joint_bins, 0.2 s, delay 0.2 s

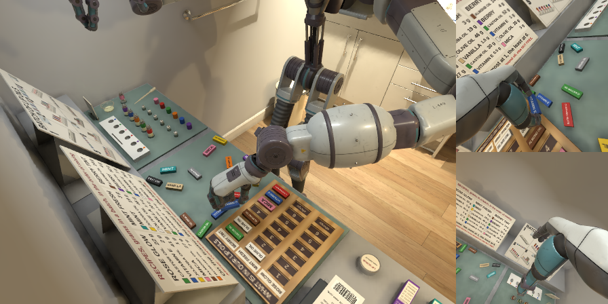R joints 90 32 -43 107 53 -113 50, 697 -121 546, 0 0 -100, 100 0 0, 119, tips 21 -13 152, 30 130 154, 6 130 155. L joints 73 57 -80 104 57 -44 24, 688 227 86, -1 -1 -100, -87 49 0, 33, tips 22 -21 153, 22 -94 154, 9 -56 79. Torso joints 545. Camera 1001 579 782, -47 -52 -71, -71 70 -4

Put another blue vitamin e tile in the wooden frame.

128 128 128 128 128 128 128 255 128 128 128 128 128 128 128 128 128 120 134 133 140 97 91 200 39 128 128 128 128 128 128 128 128 128 128
